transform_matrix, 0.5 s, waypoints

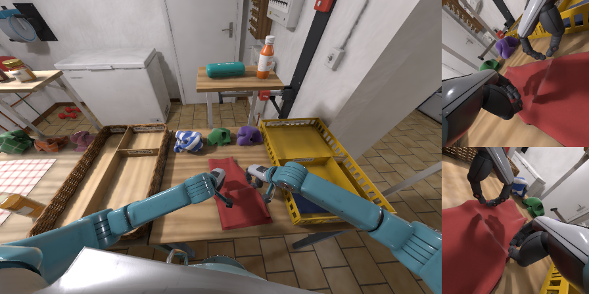R 439 -76 45, -2 3 -100, 77 63 1, 6, tips 17 44 118, 21 59 122, 4 71 123. L 402 60 45, 1 -3 -100, -99 14 -1, 7, tips 17 -43 118, 21 -59 121, 4 -72 123. Base. Head 9 49. Camera 128 12 612, 65 10 -75, 15 -99 0
right matrix: -0.632 0.775 -0.016 0.439 0.774 0.633 0.032 -0.076 0.035 0.008 -0.999 0.045; gripper: 0.006; thumb: 0.017 0.044 0.118; index: 0.021 0.059 0.122; middle: 0.004 0.071 0.123
left matrix: -0.136 -0.991 0.006 0.402 -0.990 0.136 -0.034 0.060 0.033 -0.011 -0.999 0.045; gripper: 0.007; thumb: 0.017 -0.043 0.118; index: 0.021 -0.059 0.121; middle: 0.004 -0.072 0.123
base: 0.000 0.000 0.000
head: 0.149 0.849

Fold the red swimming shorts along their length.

right matrix: -0.695 0.719 -0.028 0.455 0.718 0.695 0.025 -0.086 0.038 -0.003 -0.999 0.077; gripper: 0.052; thumb: 0.015 0.014 0.124; index: 0.021 0.080 0.125; middle: 0.004 0.080 0.125
left matrix: -0.221 -0.975 -0.003 0.413 -0.975 0.221 -0.035 0.076 0.035 -0.005 -0.999 0.077; gripper: 0.052; thumb: 0.015 -0.014 0.124; index: 0.021 -0.080 0.125; middle: 0.004 -0.080 0.125
head: 0.146 0.848
